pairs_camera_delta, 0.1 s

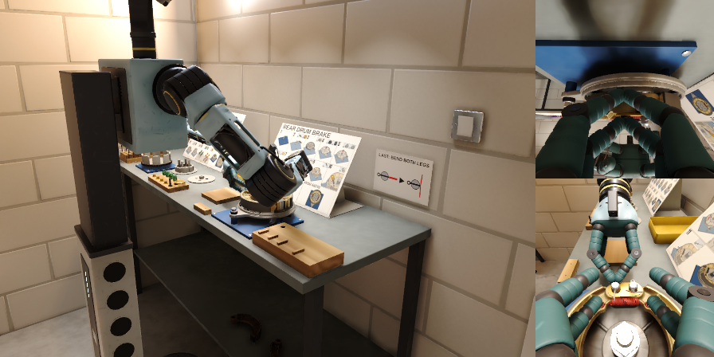R -26 -1 1378, -54 19 82, 81 -17 57, 54, tips 19 -35 131, 19 35 131, -19 35 131, -19 -35 131. L -77 32 1432, 46 79 -41, 80 -17 58, 0, tips 19 5 131, 19 -7 132, -19 -6 131, -19 6 131. Base. Camera 527, 0 -96 -29

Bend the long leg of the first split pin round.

R: position x=-15 y=+4 z=-6 rotation rx=-2.1 ry=+0.4 rz=-1.4 grip=-1 thumb thumb_x=+0 thumb_y=+1 thumb_z=+0 index index_x=+0 index_y=+0 index_z=+0 middle middle_x=+0 middle_y=+0 middle_z=+0 ring ring_x=+0 ring_y=+0 ring_z=+0 | L: position x=+1 y=+2 z=+1 rotation rx=+0.2 ry=-0.1 rz=+0.3 grip=+1 thumb thumb_x=+0 thumb_y=-6 thumb_z=-3 index index_x=+0 index_y=+10 index_z=-4 middle middle_x=+0 middle_y=+8 middle_z=-3 ring ring_x=+0 ring_y=-8 ring_z=-4 | base forward=+0 left=+0 turn_left=+0.0
